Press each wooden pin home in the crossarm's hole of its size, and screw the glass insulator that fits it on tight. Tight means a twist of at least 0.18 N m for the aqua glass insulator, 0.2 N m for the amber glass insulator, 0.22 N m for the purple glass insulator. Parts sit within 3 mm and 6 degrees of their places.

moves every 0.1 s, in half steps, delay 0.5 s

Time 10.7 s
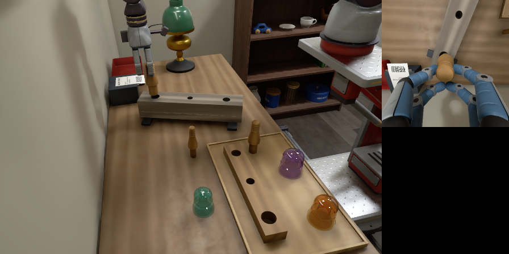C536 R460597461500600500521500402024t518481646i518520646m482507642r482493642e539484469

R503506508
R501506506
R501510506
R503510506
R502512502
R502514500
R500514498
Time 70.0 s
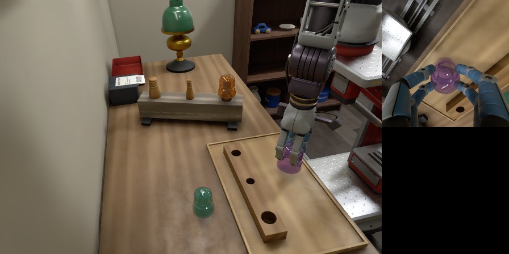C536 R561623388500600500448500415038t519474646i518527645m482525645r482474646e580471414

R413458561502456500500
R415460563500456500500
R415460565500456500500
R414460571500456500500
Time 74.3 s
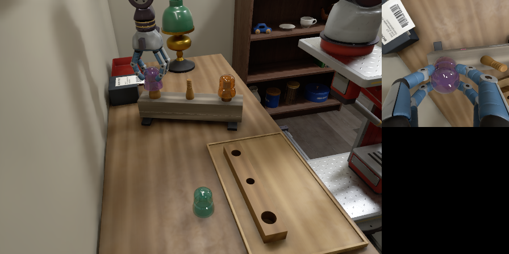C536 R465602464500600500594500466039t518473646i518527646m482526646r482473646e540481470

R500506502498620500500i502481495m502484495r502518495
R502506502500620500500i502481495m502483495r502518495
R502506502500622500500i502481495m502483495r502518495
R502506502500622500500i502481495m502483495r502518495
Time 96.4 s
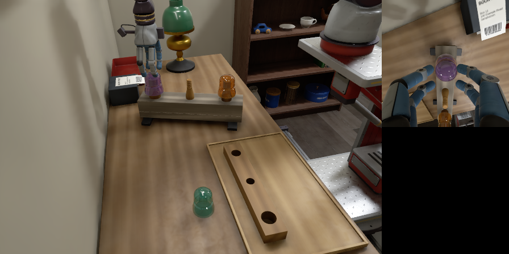C536 R466595462499600500501500600044t518470646i518530646m482530646r482470646e544477468

R539518388498436500500
R535520386498434498500
R535524388500434498500
R535526392500434500500
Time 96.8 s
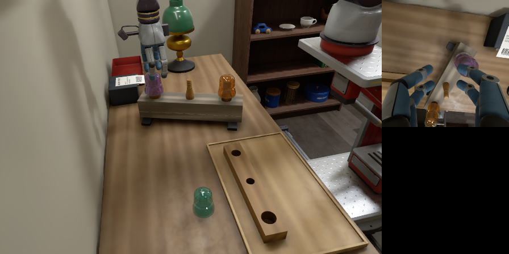C536 R473592444500600501456499590046t518469646i518531647m482531646r482469646e548474458

R534528394498436500500
R534532394498436500500
R539532392500434500500
R541528390500434500500
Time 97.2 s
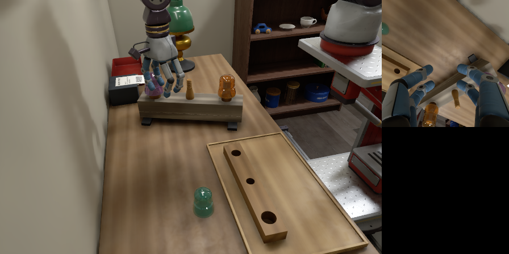C536 R480596421500600500420500561046t518469646i518531647m482531646r482469646e550476446

R541530388498434500500
R537530388498436500500
R537534392498436500500
R536536398500434500500
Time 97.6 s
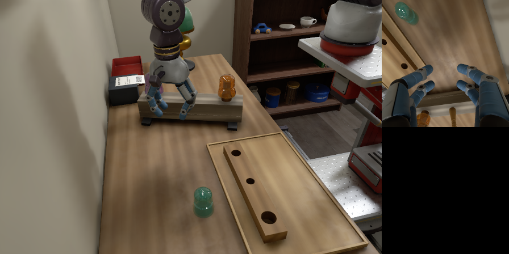C536 R488602400500600500402500519046t518469646i518531647m482531646r482469646e552481433

R532536413500436500500
R526534429500440500500
R518534454498454500500
R514532472498470500500
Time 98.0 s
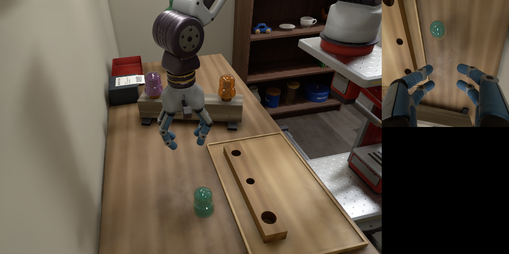C536 R496608377500600500404500473046t518469646i518531647m482531646r482469646e555488420

R506522489
R501514496
hold
R500502500500500500500
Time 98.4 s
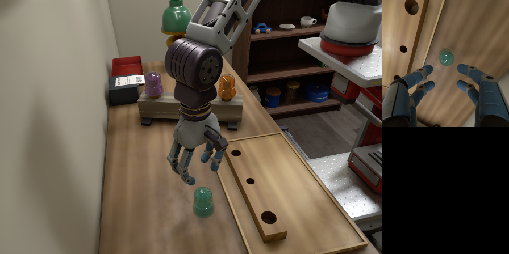C536 R502615361500600501424500435046t518469646i518531647m482531646r482469646e557497411

hold
hold
hold
hold
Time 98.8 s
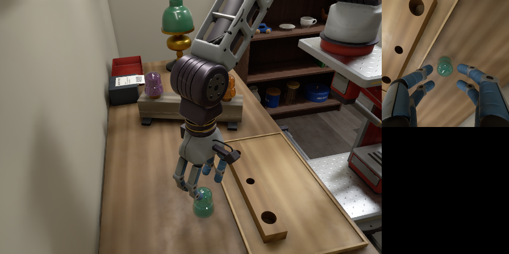C536 R503619358500600500430500428046t518469646i518531647m482531646r482469646e557499410

hold
R500502500
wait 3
R500506500
R502512500
R502526502
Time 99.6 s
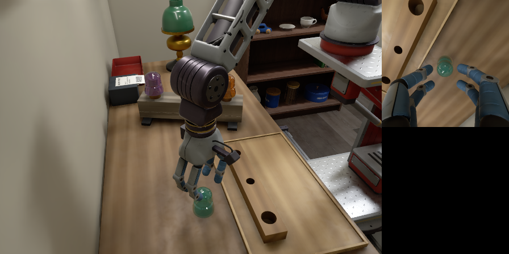C536 R503620358500600500430500428046t518469646i518531647m482531646r482469646e557499410

R504538503t500501500i500498499m500499500r500501500
R500546502t500504501i500494500m500496501r500505501
R498542502t500508500i500491500m500492500r500508500
R498532502t500510500i500489500m500489500r500511500
R500520500t500508500i500493500m500492500r500508500
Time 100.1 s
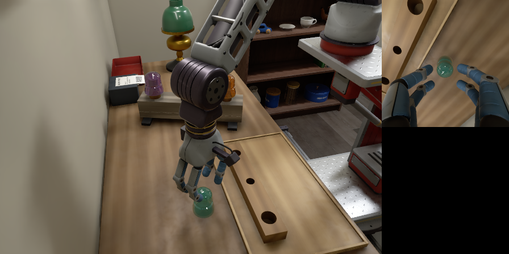C536 R503621358500600500430500428046t518469646i518531647m482531646r482469646e557501409

R500510500t500507498i500491497m500490497r500510497
Rt500514495i500479492m500481492r500520492
Rt500522490i500468484m500469485r500531485
Rt500521490i500468484r500530485
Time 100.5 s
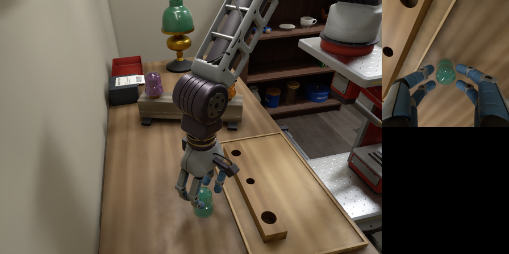C536 R503630359500600500430500428035t518474647i518525647m482527647r482474647e555506408

Rt500515493i500476489m500478491r500522490
R500496500500496500500t499514494i500476490m500479491
R502486500500490500500
R499470506500478500500
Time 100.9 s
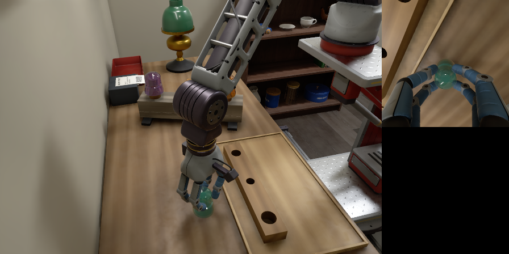C536 R503631358500600500430500428024t519480646i518520646m482520645r482481645e555507408

R498454516500464500500t499517493i500473488m500475489r500526488
R495442540500452500500t499516494i500475489m500477490r500524489
R497438568500448500500t499518492i500471486m500474488r500527487
R496438590500446500500t499521490i500468483m500471485r500530484
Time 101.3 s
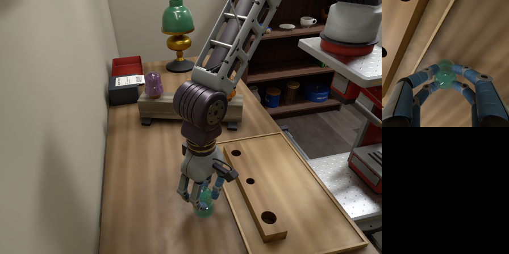C536 R503631359500600500432500426023t519481645i518519645m482519645r482482645e555507408

R497444600500446500500t499522489i500466482m500469484r500532483
R494446604500446500500t499522490i500467483
R494446604502446500500t499521490
R493446602502446500500
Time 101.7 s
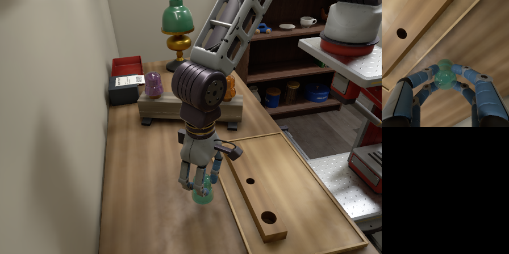C536 R502620366500600500457500410022t519481645i518519645m482519645r482482645e556496413

R491448602502446498500
R490452606500446498500
R492454608500446500500
R493454610502446500500
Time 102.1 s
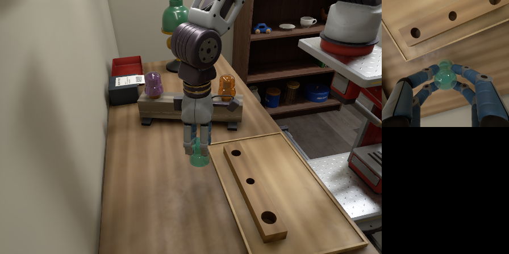C536 R501609387500600499494499400022t519482645i518519645m482518645r482482645e557481426

R493456612502446500500
R495458614502446500500
R493462616500446500500
R491466614502446498500
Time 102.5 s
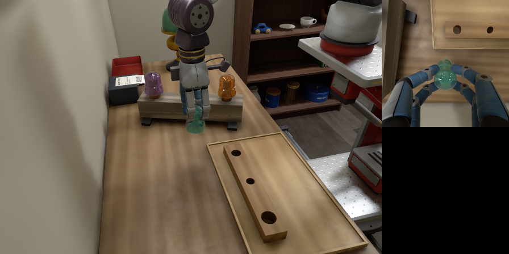C536 R500600408500600499531499405022t519482645i518519645m482518645r482482645e559470440

R491470612502446498500
R494478602502446500500
R496490590500446500500
R497510568500448500500
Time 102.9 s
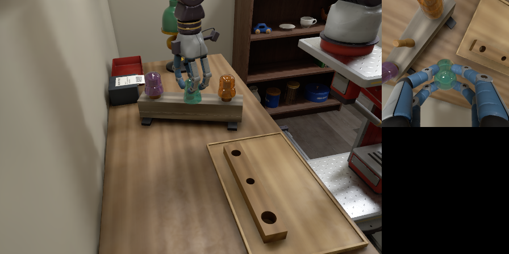C536 R498591431500600499564500423021t519482645i518519645m482518645r482482645e562461454

R498528544502448500500
R501540522502456500500
R501540510500468500500
R501532504500482500500
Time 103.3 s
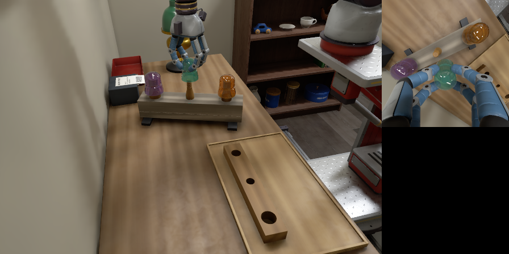C536 R497587452500600500588500453021t519482645i518519645m482518645r482482645e563458465

R500520500
R500508500
R498504500
hold
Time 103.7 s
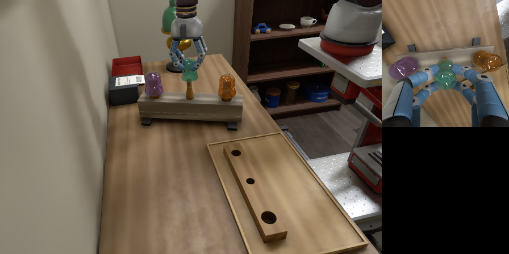C536 R497594459500600500598500481021t519482645i518519645m482518645r482482645e559461468

hold
hold
R500500500t499517493i501472487m501474488r501527487
R498504500t499515494i501475489m501477490r501524489
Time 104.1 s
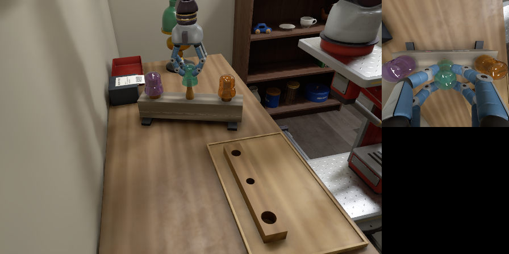C536 R497597459500600500599500485021t519482645i518519645m482518645r482482645e557462467

R496508497t499513495i501478491m501480492r501521491
R496510497t499512496i501480492m501482493r501519492
R498510498t499511496i501481493m501483494r501518493
R500510502t499511496i501482493m501484494r501517493
R500510502t499510496i501483493m501485494r501517493
R500508500i501483494m501485495r501516494
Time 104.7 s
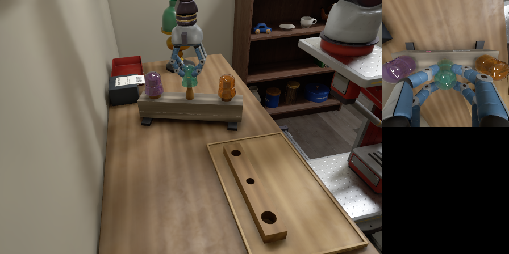C536 R496598459500600500599500484022t519481645i518519645m482519645r482482645e557463467

R500506498500516500500i501483494m501486495r501516494
R500504500500546500500i501484494m501486495r501516494
R500502500500578500500i501484494m501486495r501516494
R500502500500602500500t499509497i502484494m502486495r502515494
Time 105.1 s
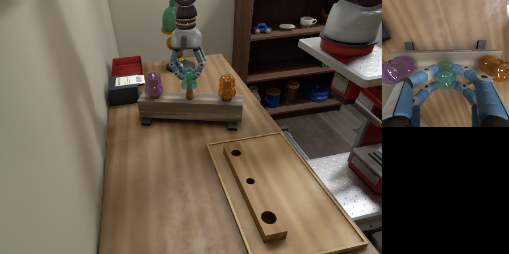C536 R496600459500600500599500484023t519481645i518519645m482519645r482481645e555464467

R500502500500616500500i502484494m502486495r502515494
R500502500500620500500i502484494m502486495r502515494
R498502500500620500500i502484494m502487495r502515494
R500502500500620500500i502484494m502487495r502515494
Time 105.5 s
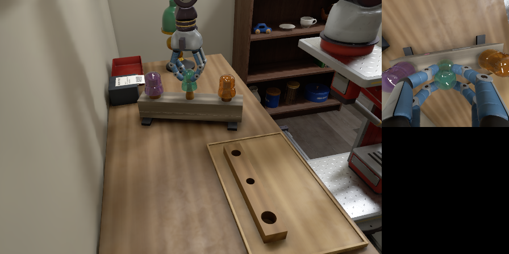C536 R496601459500600500590500457023t519481645i518519645m482519645r482481645e555465467

R500502502500620500500i502484494m502487495r502515494
R500502502500620500500i502484494m502487495r502515494
R500502502500620500500i502484494m502486495r502515494
R500502500500620500500i502484494m502487495r502515494
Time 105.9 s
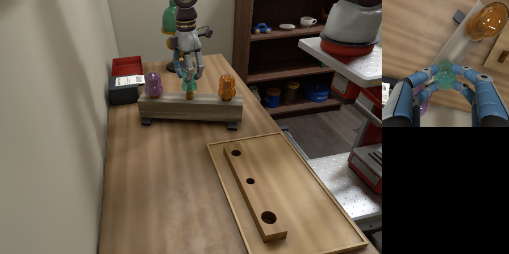C536 R496601459500600500530500405023t519480645i518519645m482519645r482481645e555465467

R500502500500620500500i502484494m502487495r502515494
R500502500500620500500i502484494m502487495r502515494
R500502500500620500500i502484494m502487495r502515494
R502502500500620500500i502484494m502487495r502515494
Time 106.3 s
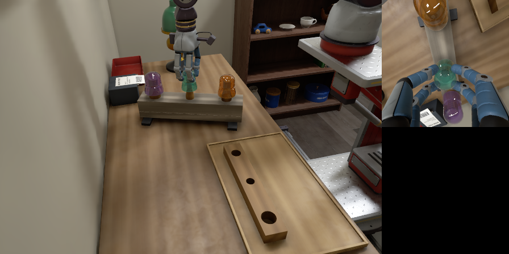C536 R496601459500600500450500414023t519480645i518519645m482519645r482481645e554465467

R502502500500620500500i502484494m502487495r502515494
R502502500500620500500i502484494m502487495r502515494
R502502500500620500500i502484494m502487495r502515494
R500502500500620500500i502484494m502487495r502515494
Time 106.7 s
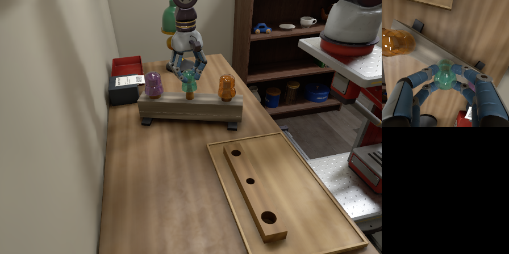C536 R496602459500600500402500480023t519480645i518519645m482519645r482481645e554465467

R500500500500620500500i502484494m502487495r502515494
R500500500500620500500i502484494m502487495r502515494
R500502500500612500500t499505498i501492497m501493498r501508497
R500502500500596500500t500501500i500499500m500500501r500501500
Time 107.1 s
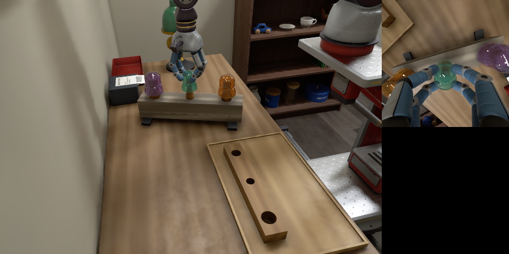C536 R496602459500600500419500559023t519480645i518519645m482519645r482481645e554465467

R500500500500570500500t500499500i500501500m500501500r500499500
R500500498500538500500
R500500498500500500500t500499500i500501500m500501500r500499500
R500500500500464500500t500499500i500501500m500501500
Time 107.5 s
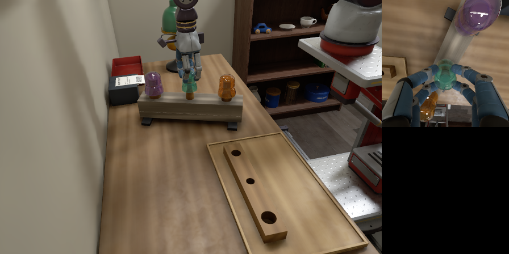C536 R496602459500600500488500599023t519480645i518519645m482519645r482481645e554465467

R500500500500430500500t500495500i500505500m500505500r500495500
R500500500500402500500t499492500i500508500m500508500r500492500
R500500500500386500500t499492501i500508501m500509501r500492501
R498502502500380500500t499496501i500504501m500505501r500495501
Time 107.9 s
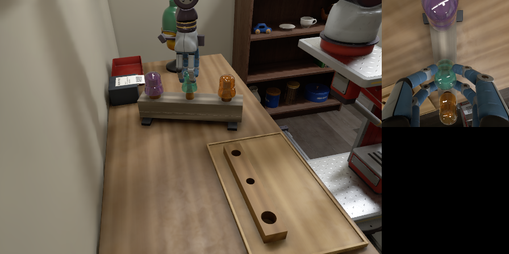C536 R496602459500600500518500598027t519479646i518521646m482521645r482479645e554465467

R498502502500380500500m500502501r500498501
R500500500500380500500t500501500
R500498500500380500500
R500500500500380500500
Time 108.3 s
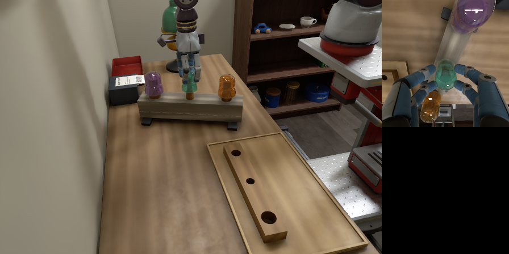C536 R496602459500600500458500591040t518471646i518528646m482528646r482473646e554465467

R500500500500380500500
R500500500500380500500
R500500500500380500500
R500502500500380500500
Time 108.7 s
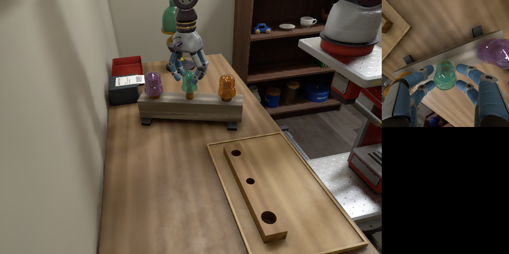C536 R496602459500600500404500529043t518471647i518529647m482530647r482470647e554465467

R500502500500382500500
R500502500500382500500
R500500500500380500500
R500500500500380500500
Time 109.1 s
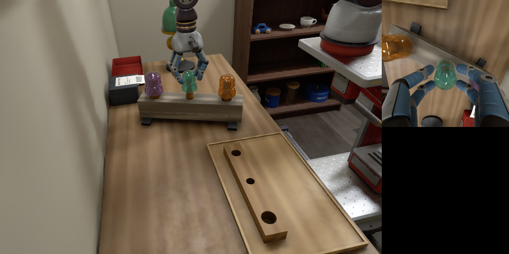C536 R496602459500600500414500449043t518471647i518529647m482530647r482471647e554465467

R500500500500380500500
R500500500500380500500
R500500500500380500500
R500500500500380500500
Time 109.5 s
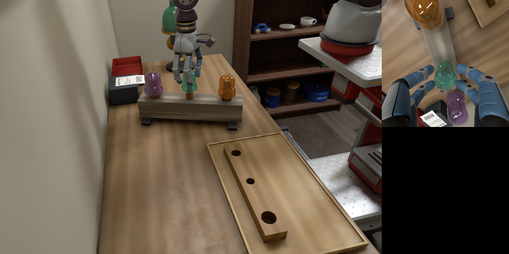C536 R496602459500600500480500402043t518471647i518529647m482530647r482471647e554465467

R500500500500386500500t500503500i500496500m500497500r500504500
R500500500500394500500t500507500i500493500m500493500r500507500
R500500500500420500500t500510500i500490500m500490500r500510500
R500500500500458500500t500505500i500495500m500490500r500505500
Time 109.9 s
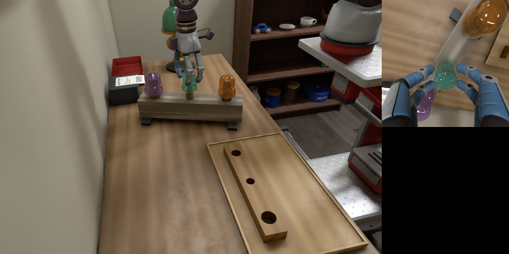C536 R496602459500600500560500420043t518471647i518529647m482530647r482471647e554465467

Rt500505500i500495500m500495500r500505500
Rt500501499i500498499m500499499r500502499
Rt500507498i500490497m500492497r500510497
R500500500500506500500t500511496i500484494m500484494r500516494
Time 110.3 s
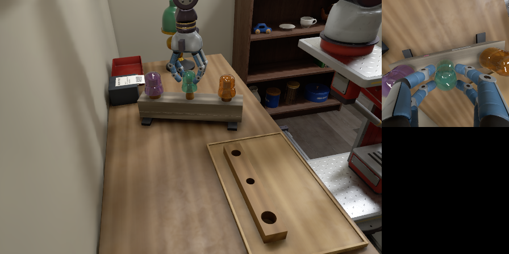C536 R496602459500600500598500479031t518477647i518524647m482524647r482476647e554466467

R500500500500532500500t500510497i500485495m500485495r500514495
R500500498500562500500
R500500498500592500500
R498500498500608500500
